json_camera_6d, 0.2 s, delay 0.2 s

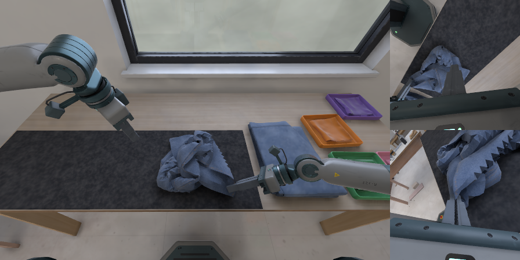R 135 215 604, -80 40 45, 44 -12 89, 3. L -192 20 505, 12 55 82, -72 -52 46, 0. Base. Head 0 49. Camera 652, 0 -66 -75
{"right": {"position": [0.135, 0.215, 0.604], "rotation": [-0.408, -0.910, 0.080, 0.437, -0.118, 0.892], "gripper": 0.003}, "left": {"position": [-0.192, 0.020, 0.505], "rotation": [-0.680, 0.652, -0.334, -0.722, -0.519, 0.457], "gripper": 0.000}, "base": [0.000, 0.000, 0.000], "head": [0.000, 0.851]}

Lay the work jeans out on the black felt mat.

{"right": {"position": [0.128, 0.187, 0.591], "rotation": [-0.407, -0.910, 0.080, 0.437, -0.117, 0.892], "gripper": 0.006}, "left": {"position": [-0.200, 0.017, 0.504], "rotation": [-0.694, 0.654, -0.300, -0.703, -0.528, 0.477], "gripper": 0.035}, "base": [0.000, 0.000, 0.000], "head": [-0.001, 0.851]}
